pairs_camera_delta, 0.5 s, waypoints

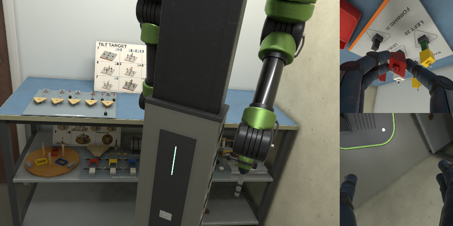R 302 295 1242, -4 81 59, 37 -53 76, 126, tips 0 -75 146, 12 74 147, -12 74 147. L 90 -164 1639, 22 68 70, -73 -36 58, 19, tips 0 19 145, 12 -17 146, -12 -17 147. Base. Camera 1509, 12 -90 -42

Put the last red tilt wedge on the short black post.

R: position x=+0 y=+0 z=+0 rotation rx=+0.0 ry=+0.0 rz=+0.0 index index_x=+0 index_y=+0 index_z=+0 middle middle_x=+0 middle_y=+0 middle_z=+0 | L: position x=+64 y=+15 z=+14 rotation rx=-8.0 ry=+20.0 rz=+29.7 grip=-14 thumb thumb_x=+0 thumb_y=-11 thumb_z=-3 index index_x=+0 index_y=+7 index_z=-2 middle middle_x=+0 middle_y=+8 middle_z=-2 | base forward=+0 left=+0 turn_left=+0.0
